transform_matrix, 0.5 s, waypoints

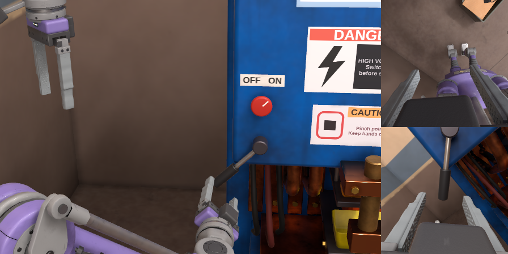R 598 55 1082, 71 71 0, 50 -50 -71, 58. L 310 163 1342, 0 0 -100, 0 -100 0, 80. Camera -74 -723 1695, 55 72 -41, 79 -61 -2
right matrix: 0.501 0.500 0.707 0.598 -0.498 -0.501 0.707 0.055 0.708 -0.706 -0.002 1.082; gripper: 0.058
left matrix: 1.000 0.001 0.000 0.310 0.001 -1.000 0.000 0.163 0.000 0.000 -1.000 1.342; gripper: 0.080

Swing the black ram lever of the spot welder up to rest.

right matrix: 0.501 0.500 0.707 0.646 -0.498 -0.502 0.708 0.101 0.708 -0.706 -0.002 1.084
left matrix: 1.000 0.001 0.000 0.310 0.001 -1.000 0.000 0.164 0.000 0.000 -1.000 1.342
